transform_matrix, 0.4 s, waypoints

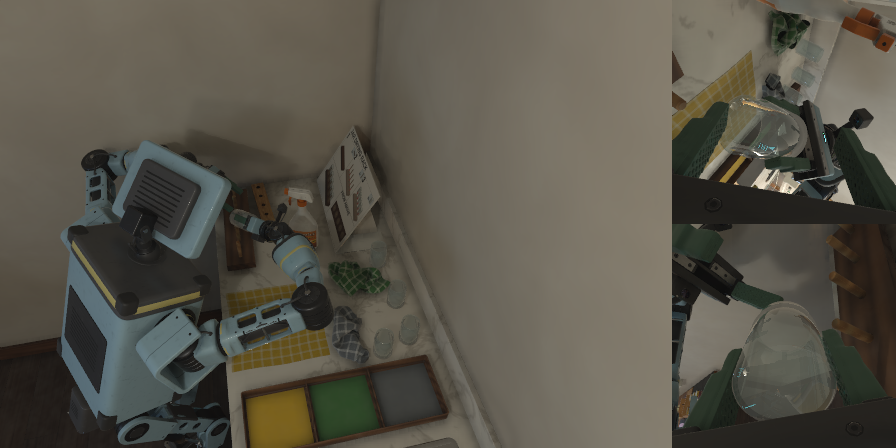R 452 80 207, -7 94 -33, 70 -19 -69, 59. L 465 164 235, 35 -83 -44, 34 -32 88, 84. Base. Camera -114 -1002 1396, 47 52 -71, 75 -66 1
right matrix: 0.715 0.696 -0.072 0.452 0.277 -0.186 0.943 0.080 0.642 -0.694 -0.325 0.207; gripper: 0.059
left matrix: 0.871 0.344 0.350 0.465 0.460 -0.324 -0.827 0.164 -0.171 0.882 -0.440 0.235; gripper: 0.084
base: 0.000 0.000 0.000

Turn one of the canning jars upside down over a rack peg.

right matrix: 0.672 0.736 -0.087 0.446 0.450 -0.312 0.837 0.082 0.588 -0.601 -0.541 0.203; gripper: 0.053
left matrix: 0.950 0.098 0.297 0.474 0.310 -0.425 -0.851 0.177 0.043 0.900 -0.434 0.233
base: 0.000 0.000 0.001
